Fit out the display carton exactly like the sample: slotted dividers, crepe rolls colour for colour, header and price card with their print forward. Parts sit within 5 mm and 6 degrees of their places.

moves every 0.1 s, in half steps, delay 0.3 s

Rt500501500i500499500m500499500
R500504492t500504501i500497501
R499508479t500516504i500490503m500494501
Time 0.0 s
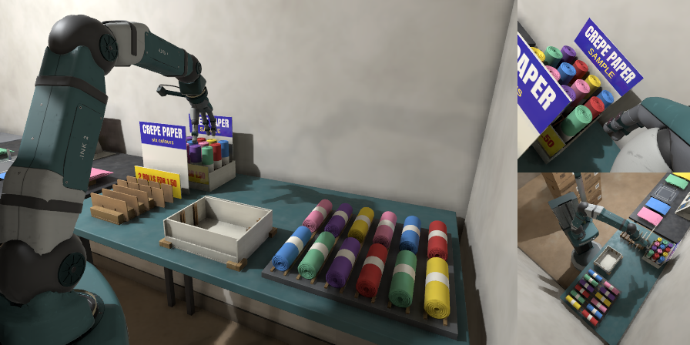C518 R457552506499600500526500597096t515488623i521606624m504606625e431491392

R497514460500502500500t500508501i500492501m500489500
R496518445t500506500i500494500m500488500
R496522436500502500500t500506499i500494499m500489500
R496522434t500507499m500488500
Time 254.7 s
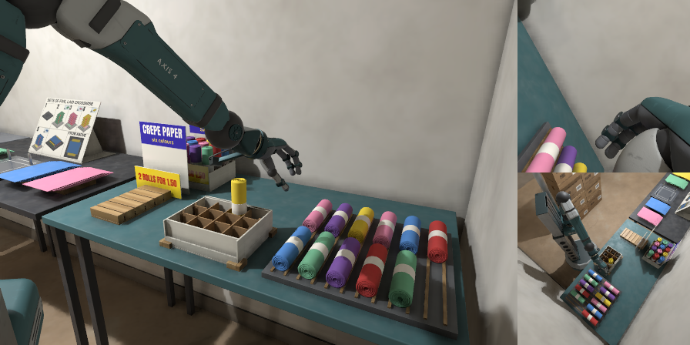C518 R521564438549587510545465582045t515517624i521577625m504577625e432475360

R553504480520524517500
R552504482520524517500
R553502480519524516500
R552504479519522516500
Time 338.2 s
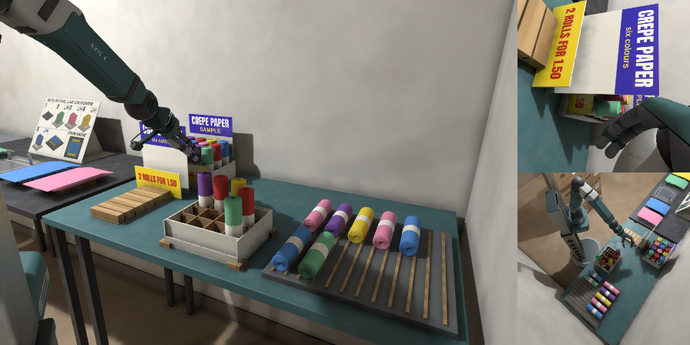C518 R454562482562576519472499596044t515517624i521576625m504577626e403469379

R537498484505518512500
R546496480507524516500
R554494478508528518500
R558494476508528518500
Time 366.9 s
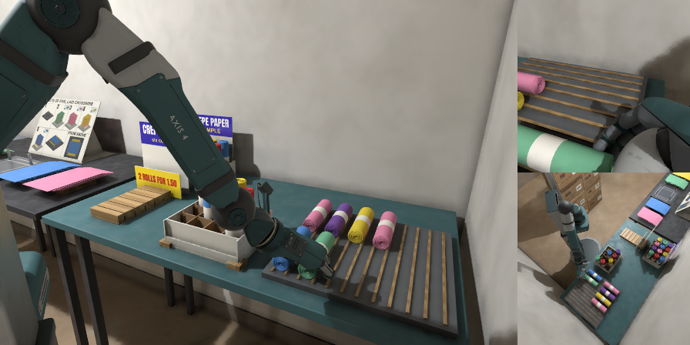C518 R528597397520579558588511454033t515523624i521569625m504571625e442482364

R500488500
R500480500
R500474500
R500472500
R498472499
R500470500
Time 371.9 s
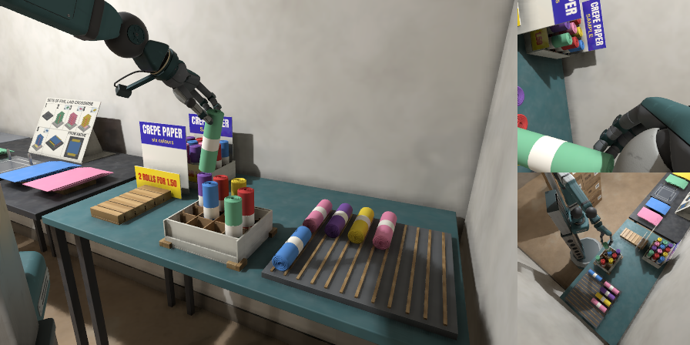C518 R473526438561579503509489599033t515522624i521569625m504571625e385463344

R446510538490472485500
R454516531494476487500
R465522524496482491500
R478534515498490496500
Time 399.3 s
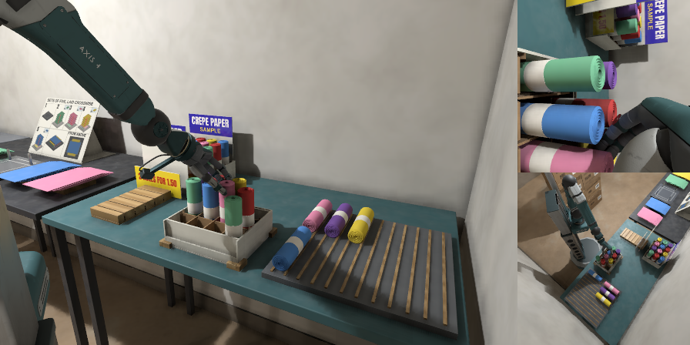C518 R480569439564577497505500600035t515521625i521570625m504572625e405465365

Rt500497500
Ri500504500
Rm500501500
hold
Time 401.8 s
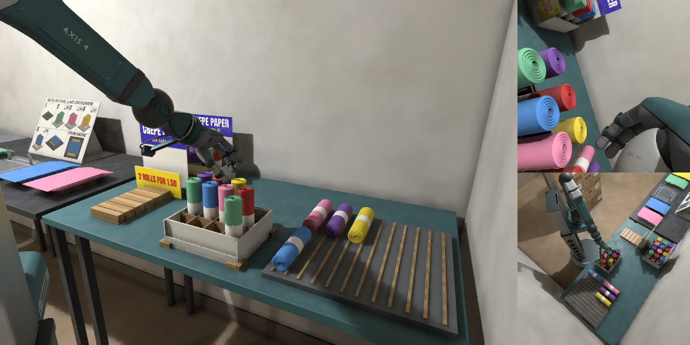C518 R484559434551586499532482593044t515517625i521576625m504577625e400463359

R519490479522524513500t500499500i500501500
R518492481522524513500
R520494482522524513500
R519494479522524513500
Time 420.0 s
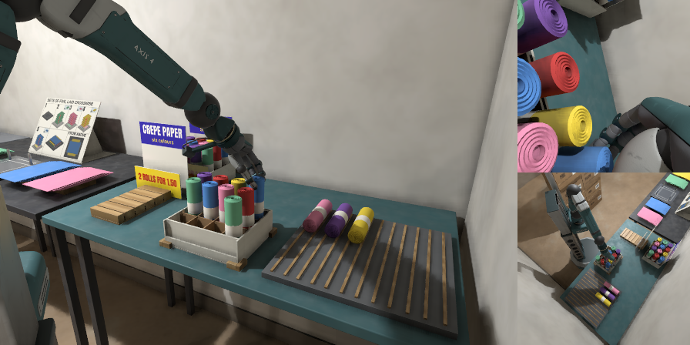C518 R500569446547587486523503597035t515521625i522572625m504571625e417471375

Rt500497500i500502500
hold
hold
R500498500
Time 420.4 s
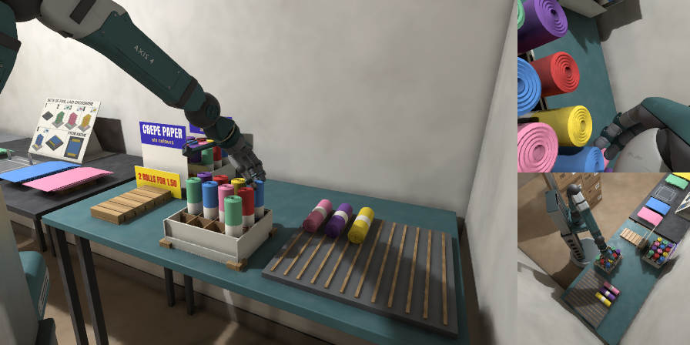C518 R500569446547587486523503597042t515518625i522575625m504574625e417471375

R500492500
R500484500
R499476502
R499472502i499500500
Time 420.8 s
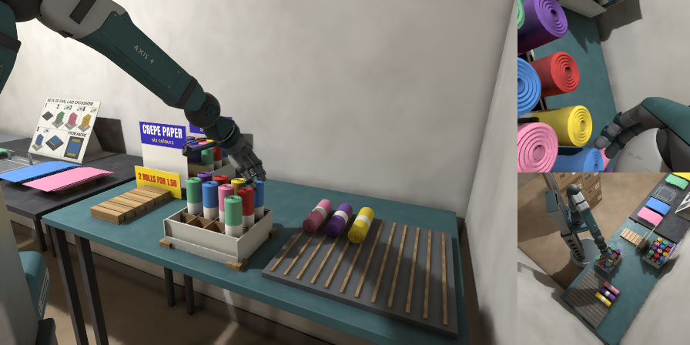C518 R500568446547587486523503597044t515517625i522576625m504576625e417471375

R499470502t500501500
R500474500
R500486500
hold
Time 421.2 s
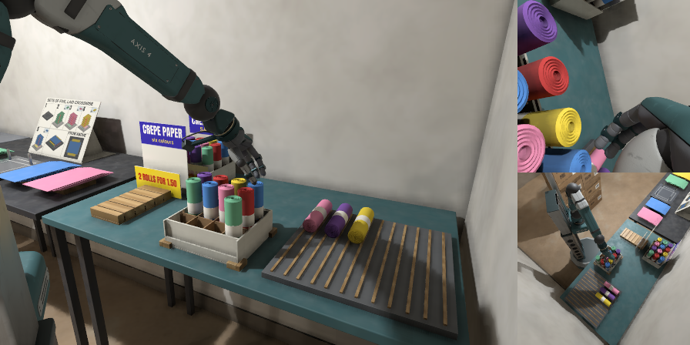C518 R500564446547587486523503597044t515517625i522576625m504576625e416470373

hold
hold
hold
R500500500 B500500505
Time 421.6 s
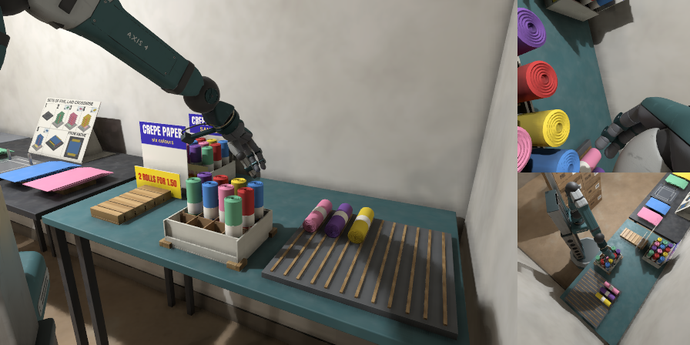C518 R500561446547587486523503597043t515518625i521576625m504576625e415469372

B500500514
B500500527
R499500502500500500500 B500500539
B500500550
R497500501 B500500559
B500500567
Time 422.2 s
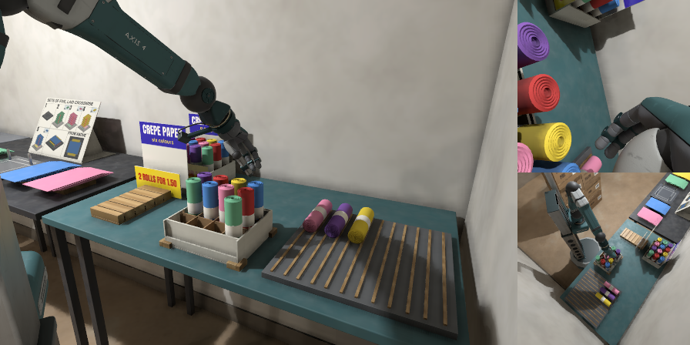C518 R495561450548587488519503598043t515518625i521576625m504576625e413469373

B500500573
B500500578
B500500580
R499500501 B500500581
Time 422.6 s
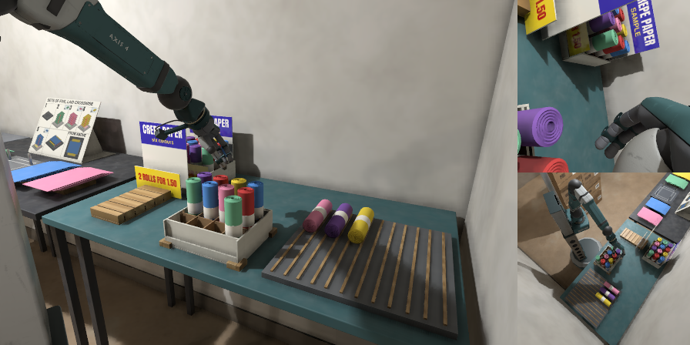C518 R475561465549587496503503600043t515518625i521576625m504576625e407469375

B500500579
B500500576
B500500571
B500500564
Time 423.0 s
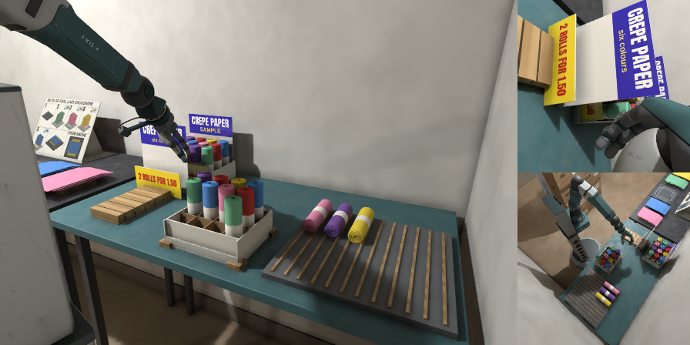C518 R443561480549587507480503598043t515518625i521576625m504576625e398469377

R500500500 B500500555
B500500545
R502500499 B500500533
B500500522
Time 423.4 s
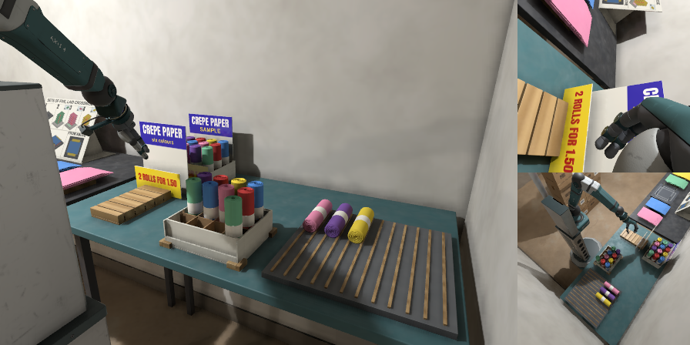C518 R412561486546587517460503592043t515518625i521576625m504576625e389469376

B501500510
R502500499 B508500502
B522500499
R497500503 B538500499
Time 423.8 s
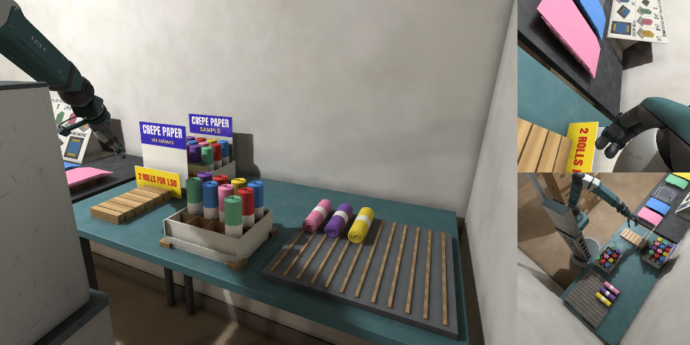C518 R397561487544587522450503587043t515518625i521576625m504576625e385469375

B549500499
B552500499
B547500499
B536500500
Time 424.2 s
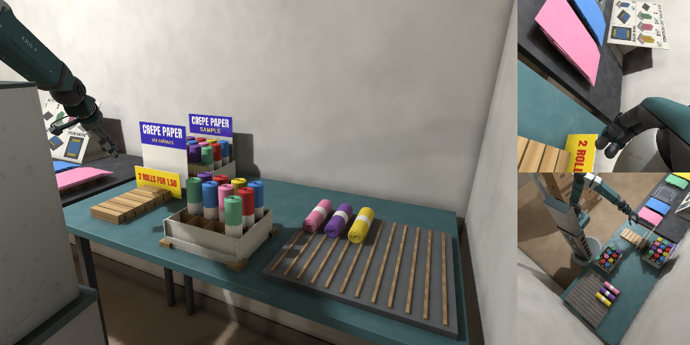C518 R389561490544587522450503587043t515518625i521576625m504576625e377469378

B521500500
B507500497
B500500487
B499500474
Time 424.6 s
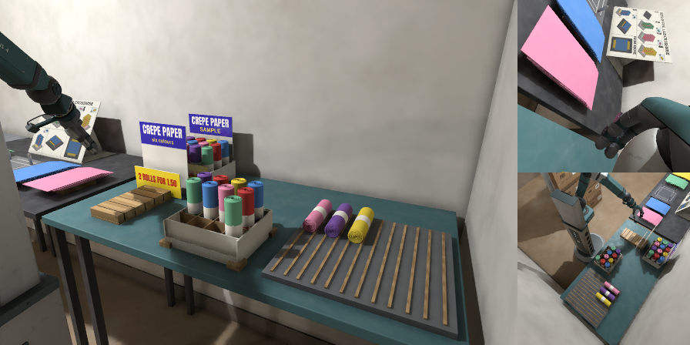C518 R370561497544587522450503587043t515518625i521576625m504576625e359469385

R500500500 B500500462
B500500451
B500500440
B499500432
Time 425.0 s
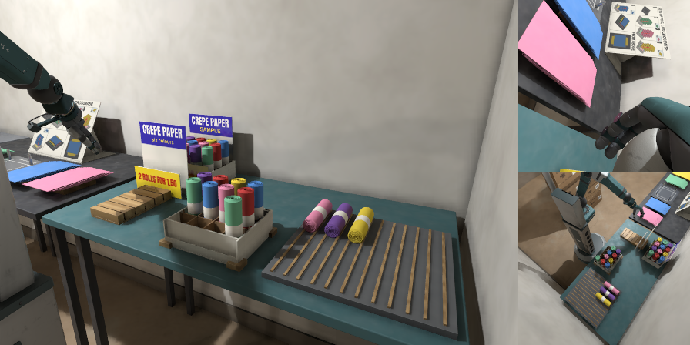C518 R375561498545587520453503588043t515518625i521576625m504576625e359469386

R500500500 B500500426
R502500499 B500500422
B500500420
B500500421
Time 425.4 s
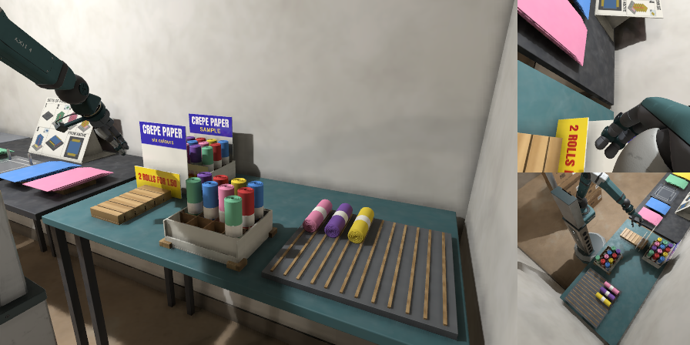C518 R400561495548587513469503595043t515518625i521576625m504576625e366469387

B500500424
B500500428
B500500435
B500500444
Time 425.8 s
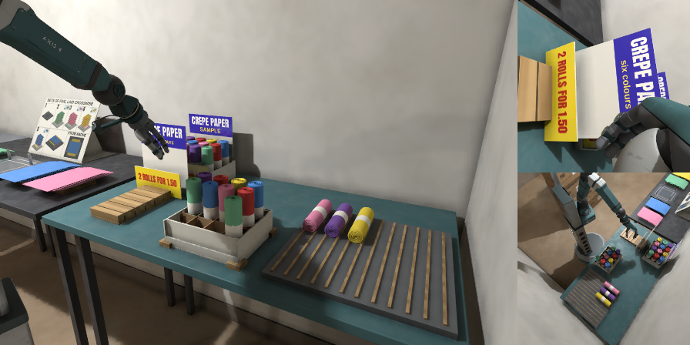C518 R433561484549587501491503600043t515518625i521576625m504576625e375469387

B500500454
R500500500 B500500465
R499500502 B500500478
hold
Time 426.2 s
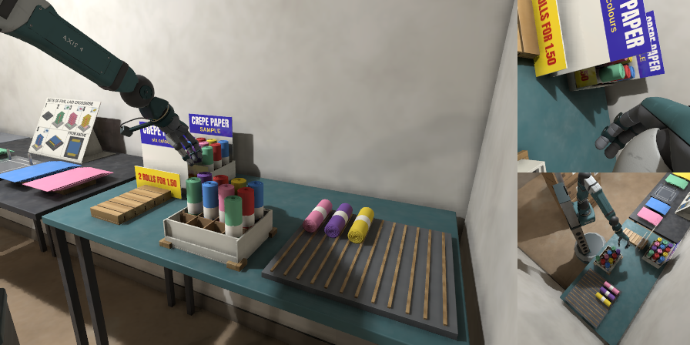C518 R458561469549587492511503599043t515518625i521576625m504576625e383469385

R497500501
hold
hold
hold
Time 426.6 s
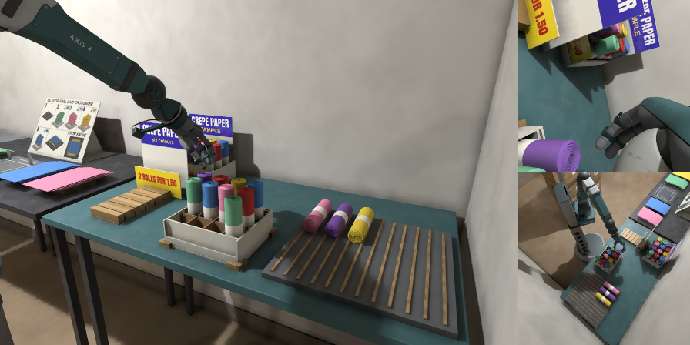C518 R466561462548587489518503598043t515518625i521576625m504576625e385469384

R509498497503506502500
R521498494506512506500
R534496492511520509500
R544496488514526512500i500501500
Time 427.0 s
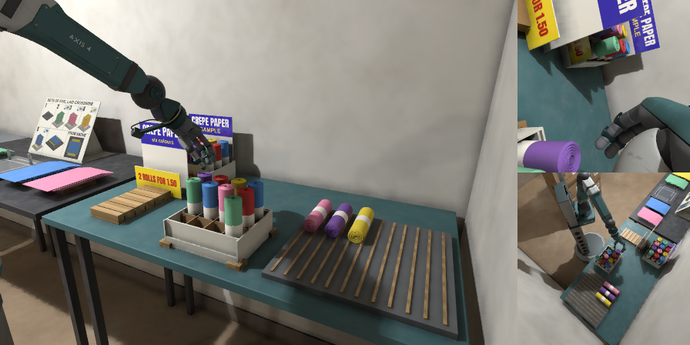C518 R466561463548587489517503598043t515518625i521576625m504576625e385469384

R549494484516530513500
R553494482516532513500
R554496483518532512500
R554496483518532512500t500499500
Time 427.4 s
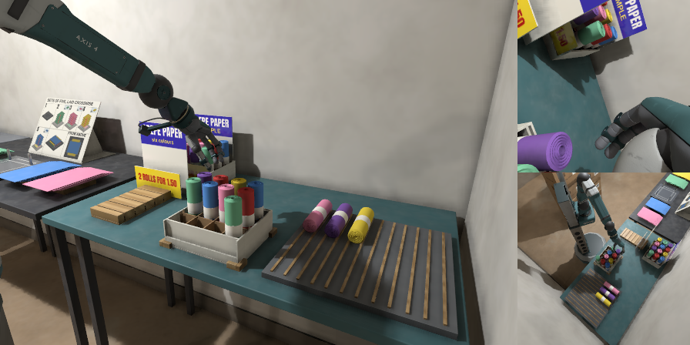C518 R472560461541591489531498595043t515518625i521576625m504576625e388470385

R555496482517532511500
R555496482517530511500
R554498480518530512500
R553496482519530510500m500501500
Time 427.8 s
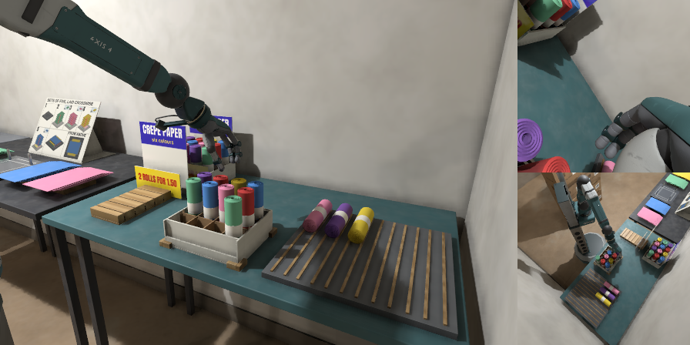C518 R482560458530595492552491585044t515518625i521576625m504576625e393473385

R554498480519530510500
R557498480519530510500
R558500481519530510500
R558500481519530510500
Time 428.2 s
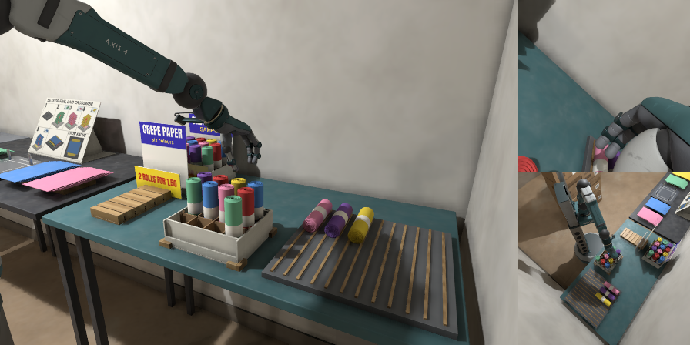C518 R493559455520598499571486569044t515517625i521576625m504576625e399475386

R557502480521530509500
R558504478521530509500i500501500
R559506477521530509500
R560510475521530509500
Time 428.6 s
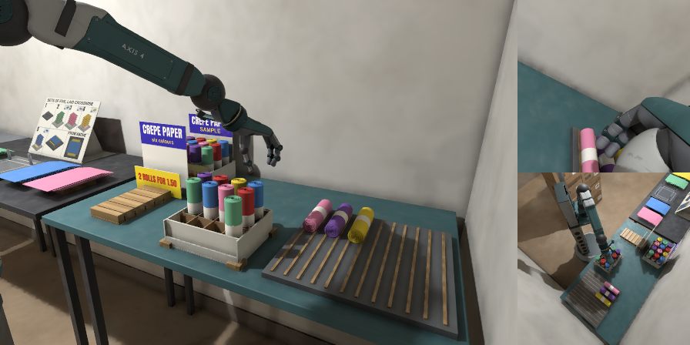C518 R504559451513599509585484550045t515517625i521576625m504577625e405479386

R559512477521530509500
R559512477522530507500
R560512475522530507500
R561514473522530507500
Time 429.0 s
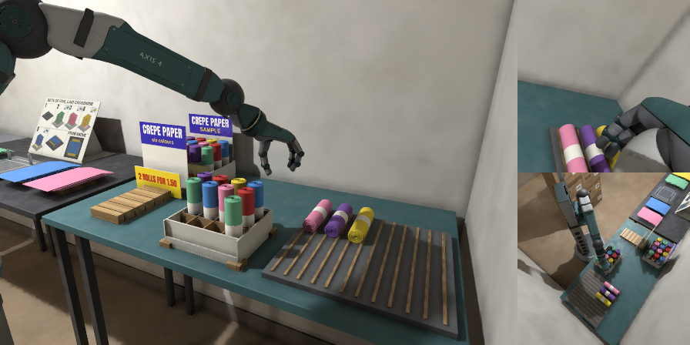C518 R516560448509597522595485527045t515517625i521577625m504577625e412484386

R561520473523530508500
R563524474524530507500
R566526476523528505500
R566526476523528505500
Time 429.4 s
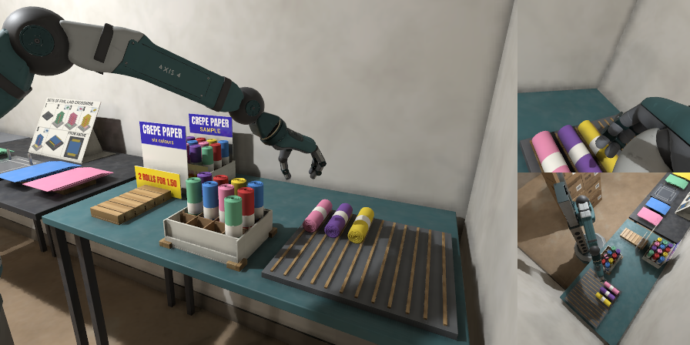C518 R529563443509593535599489504045t515517625i521577625m504577625e419490386

R566526476524530507500
R565526474524530507500
R566528472523528505500
R564534475523528505500
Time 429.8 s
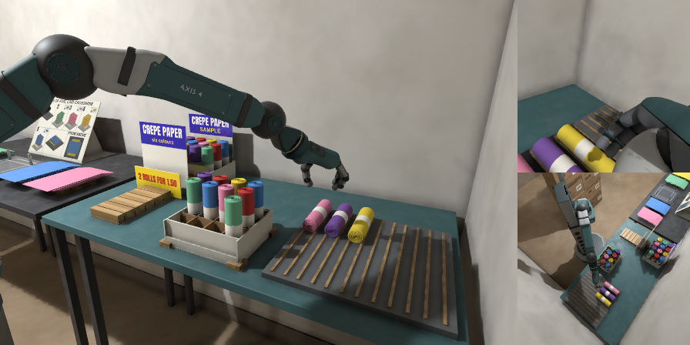C518 R543568439513587548598496481045t515517625i521577625m504577625e428500386

R554542480521524504500
R541548482516518501500
R525550488510510499500
R512552493
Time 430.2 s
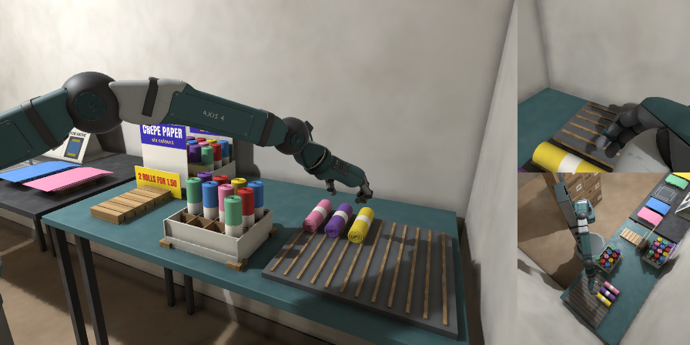C518 R556573435519579559592506462045t515517625i521577625m504577625e436515385

R505546496
R504534498
R501518498
R500506500
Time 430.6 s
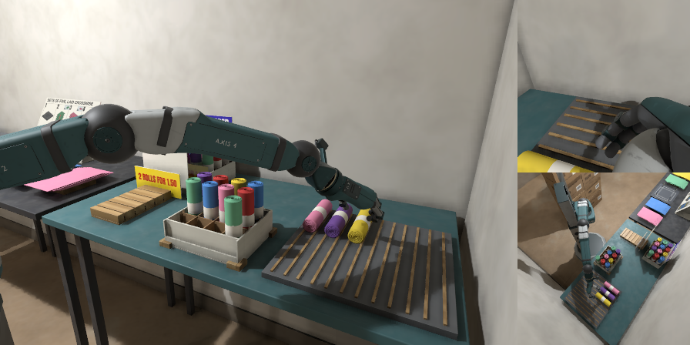C518 R562584433524574563588511454045t515517625i521577625m504577625e440526385

hold
hold
hold
hold
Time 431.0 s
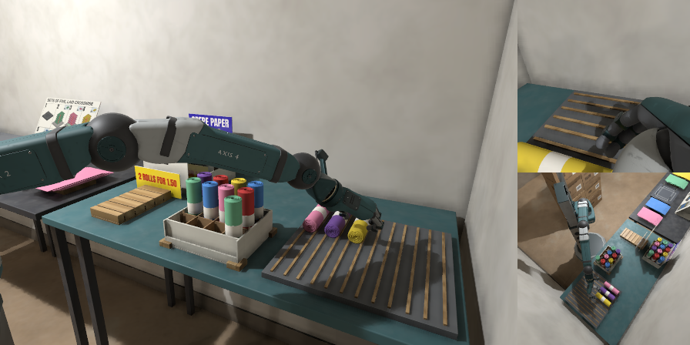C518 R563589432524574563588510454045t515517625i521577625m504577625e441529385

R502500497500502500500
hold
R499500497500500500500
hold
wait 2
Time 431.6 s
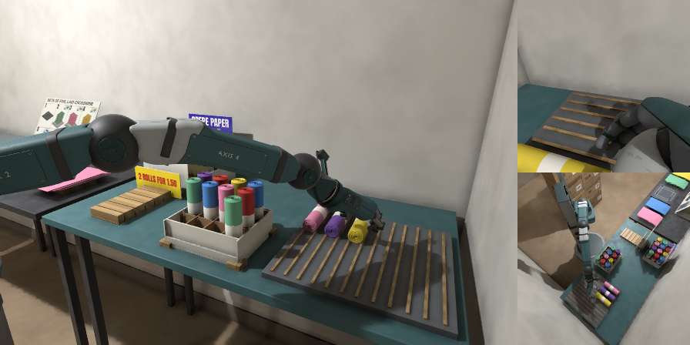C518 R563589432524574563588510454045t515517625i521577625m504577625e441529385

R502504501
R501508503
R501512503
R502512501
R500512500
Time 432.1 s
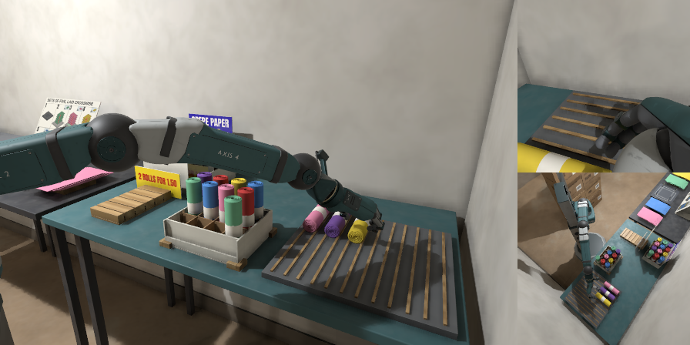C518 R563589432524574563588510454045t515517625i521577625m504577625e441529385

R500512500
R500512500
R500514500
R500512500
